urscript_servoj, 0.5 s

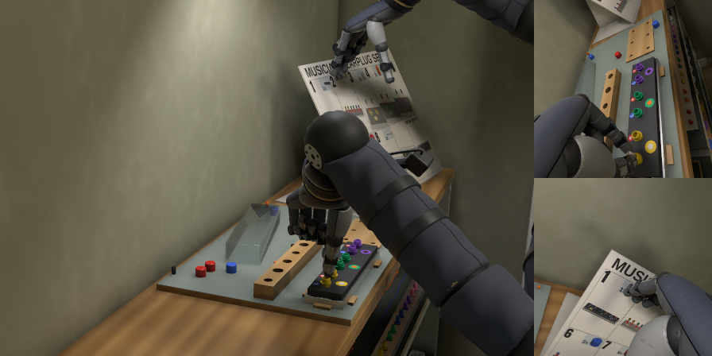R joints 106 9 -75 86 -112 99 -107, 550 46 259, 0 0 -100, 100 0 0, 96, tips 15 -12 123, 21 106 124, 4 106 125, -13 107 122, -28 104 102. L joints -27 50 56 124 95 -94 -35, 319 421 63, 4 -3 -100, -72 69 -5, 0, tips 15 -38 124, 16 -55 126, 6 -43 67, -10 -41 59, -21 -40 54. Torso joints 580. Camera -274 1198 446, 65 -71 -27, -74 -68 3
servoj([1.8492, 0.1561, -1.3159, 1.5070, -1.9501, 1.7301, -1.8682]) # right
rq_move(0) # right
set_thumb([0.015, -0.012, 0.123]) # right
set_index([0.021, 0.106, 0.124]) # right
set_middle([0.004, 0.106, 0.125]) # right
set_ring([-0.013, 0.107, 0.122]) # right
set_little([-0.028, 0.104, 0.102]) # right
servoj([-0.4796, 0.8808, 0.9804, 2.1678, 1.6666, -1.6322, -0.6037]) # left
rq_move(255) # left
set_thumb([0.015, -0.038, 0.124]) # left
set_index([0.016, -0.055, 0.126]) # left
set_middle([0.006, -0.043, 0.067]) # left
set_ring([-0.010, -0.041, 0.059]) # left
set_little([-0.021, -0.040, 0.054]) # left
set_torso([0.580])

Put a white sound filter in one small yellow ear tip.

servoj([-0.4782, 0.8805, 0.9669, 2.1582, 1.6583, -1.6229, -0.6140]) # left
set_thumb([0.016, -0.044, 0.122]) # left
set_index([0.017, -0.048, 0.123]) # left
set_middle([0.006, -0.044, 0.066]) # left
set_ring([-0.010, -0.042, 0.059]) # left
set_little([-0.021, -0.041, 0.053]) # left
